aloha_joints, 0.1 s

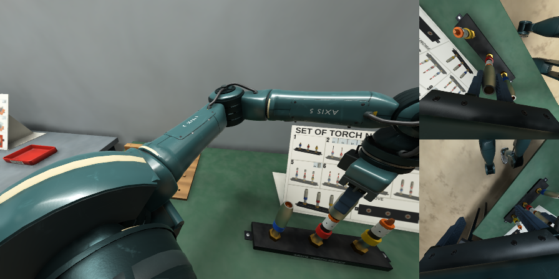R joints 114 48 -67 118 -53 115 -98, 300 -185 341, 0 0 -100, 0 100 0, 110. L joints 100 18 -84 93 -81 99 -24, 437 25 204, 1 1 -100, -98 18 -1, 28. Torso joints 376. Base. Head 50 32. Camera 87 69 486, 55 65 -53, 77 -64 0
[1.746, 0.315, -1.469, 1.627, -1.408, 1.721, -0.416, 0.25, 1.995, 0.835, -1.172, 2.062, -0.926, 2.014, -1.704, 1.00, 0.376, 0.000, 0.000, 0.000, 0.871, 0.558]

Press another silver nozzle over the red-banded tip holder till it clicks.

[1.731, 0.318, -1.479, 1.637, -1.422, 1.708, -0.413, 0.15, 1.995, 0.835, -1.172, 2.063, -0.926, 2.014, -1.703, 1.00, 0.376, 0.000, 0.000, 0.000, 0.870, 0.558]
